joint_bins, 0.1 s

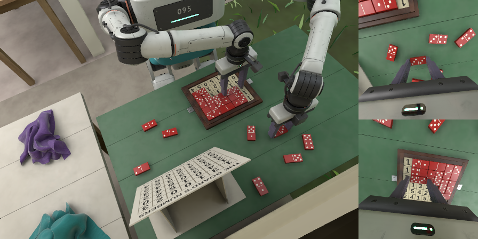R joints 110 -6 -100 88 -69 79 80, 359 106 821, 0 0 -100, 18 -98 0, 61. L joints 107 27 -114 71 -70 80 47, 567 196 804, 0 0 -100, -14 99 0, 54. Torso joints 204. Base. Camera 834 -146 1574, -48 3 -88, 27 96 -12

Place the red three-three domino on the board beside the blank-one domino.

131 131 130 130 130 131 128 122 133 127 126 128 132 130 127 88 128 128 128 128
